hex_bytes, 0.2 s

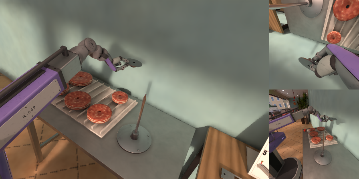R 26 361 787, 87 -14 48, 12 99 7, 0, tips 16 46 120, 24 59 122, 6 58 121, -8 29 64, -17 31 56. Base. Camera 725, 10 56 82, 98 -17 0

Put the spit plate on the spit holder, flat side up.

7F2807803800800800FFF8008008008008008008008008008008008008008008007F07D7801
